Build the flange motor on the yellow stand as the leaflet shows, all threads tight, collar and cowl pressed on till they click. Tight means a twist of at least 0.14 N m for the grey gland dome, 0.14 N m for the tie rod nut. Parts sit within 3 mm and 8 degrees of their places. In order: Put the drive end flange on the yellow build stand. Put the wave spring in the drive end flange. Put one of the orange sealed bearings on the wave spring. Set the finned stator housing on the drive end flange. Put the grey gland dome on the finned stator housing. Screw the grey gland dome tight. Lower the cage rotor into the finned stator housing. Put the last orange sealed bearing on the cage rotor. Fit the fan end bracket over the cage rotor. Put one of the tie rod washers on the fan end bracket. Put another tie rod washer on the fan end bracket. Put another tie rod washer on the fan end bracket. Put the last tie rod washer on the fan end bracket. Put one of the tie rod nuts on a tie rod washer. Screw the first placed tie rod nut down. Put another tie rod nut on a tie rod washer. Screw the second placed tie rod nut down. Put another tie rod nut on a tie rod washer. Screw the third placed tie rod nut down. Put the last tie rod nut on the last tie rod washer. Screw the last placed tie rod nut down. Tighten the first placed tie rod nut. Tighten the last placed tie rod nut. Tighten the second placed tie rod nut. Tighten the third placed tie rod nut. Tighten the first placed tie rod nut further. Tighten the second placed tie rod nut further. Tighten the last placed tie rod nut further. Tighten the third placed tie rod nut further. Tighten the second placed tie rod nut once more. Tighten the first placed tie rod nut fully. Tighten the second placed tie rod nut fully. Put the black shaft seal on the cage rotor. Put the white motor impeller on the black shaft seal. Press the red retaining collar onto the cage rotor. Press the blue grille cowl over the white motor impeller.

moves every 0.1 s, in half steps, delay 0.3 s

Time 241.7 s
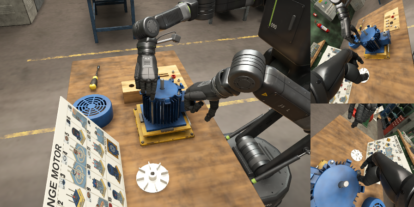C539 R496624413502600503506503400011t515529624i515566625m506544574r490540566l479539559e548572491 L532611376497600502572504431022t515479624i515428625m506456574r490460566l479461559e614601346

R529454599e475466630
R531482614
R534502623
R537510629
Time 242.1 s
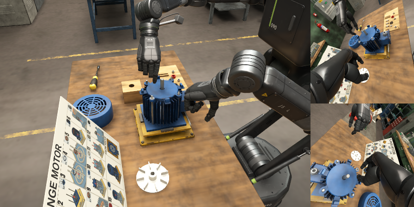C539 R499610423502600503506503400011t515528624i515566625m506543574r490540566l479539559e543563507 L532611376497600503572504431022t515479624i515428625m506456574r490460566l479461559e614601346

R541516631e521502633
R540518634e533504629
R539520639e542512626
R539532632i500501500e551520616
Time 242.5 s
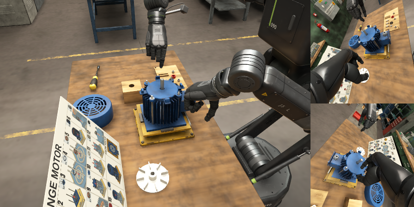C539 R506611448502600503506502400012t515528624i515566625m506543574r490540566l479539559e542561536 L532611377497600502572504431022t515479624i515428625m506456574r490460566l479461559e614601346

R538552614e552528599
R532574588e544534572
R524598562e527542542
R512604537e514542520
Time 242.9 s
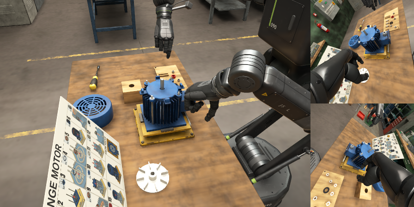C539 R514618477502600502506502400012t515528624i515566625m506544574r490540566l479539559e553564567 L532611377497600502572504431022t515479624i515428625m506456574r490460566l479461559e614600346

R505602516
R500600504
R502598499
R502588499
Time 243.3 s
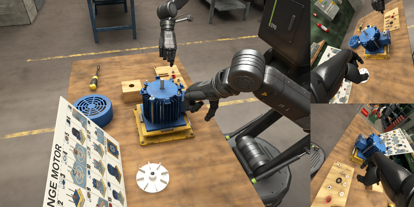C539 R517636486503600503506502400012t515528624i515566625m506544574r490540566l479539559e557571572 L532611377497600502572504431022t515479624i515428625m506456574r490460566l479461559e614601346

R500568500e496530486
R500544500e496516489
R500518500
hold
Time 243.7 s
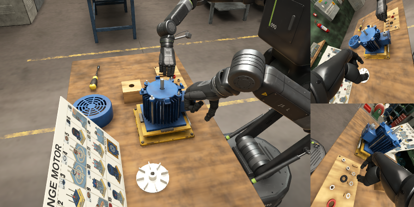C539 R517656486503600503506503400012t515528624i515566625m506544574r490540566l479539559e556581570 L532611377497600502572504431022t515479624i515428625m506456574r490460566l479461559e614601346

hold
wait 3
R500498500
hold
hold
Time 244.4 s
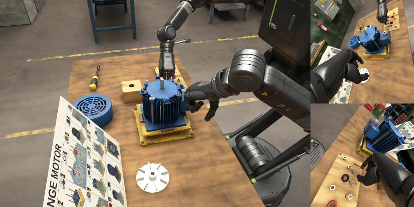C539 R517660486502600503506503400012t515528624i515566625m506544574r490540566l479539559e556583568 L532611377497600502572504431022t515479624i515428625m506456574r490460566l479461559e614601346

R502498499
hold
hold
hold
hold
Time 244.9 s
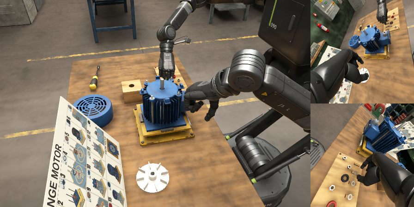C539 R517660485502600503506503400012t515528624i515566625m506544574r490540566l479539559e555583568 L532611377497600502572504431022t515479624i515428625m506456574r490460566l479461559e614601346

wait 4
R503512501
R502528499
R503540498
R501538497
R502532499
R500520500
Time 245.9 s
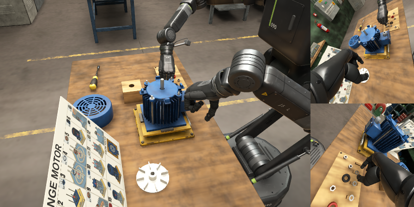C539 R517664485503600503506503400012t515528624i515566625m506544574r490540566l479539559e555584568 L532611377497600502572504431022t515479624i515428625m506456574r490460566l479461559e614601346

R502510499
R500502500
hold
hold
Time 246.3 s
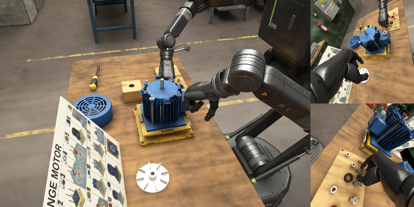C539 R516670485503600503506503400012t515528624i515566625m506544574r490540566l479539559e555588566 L532611377497600502572504431022t515479624i515428625m506456574r490460566l479461559e614601346

hold
R503500501t500499501i500500501
R505498501
hold
R504500502
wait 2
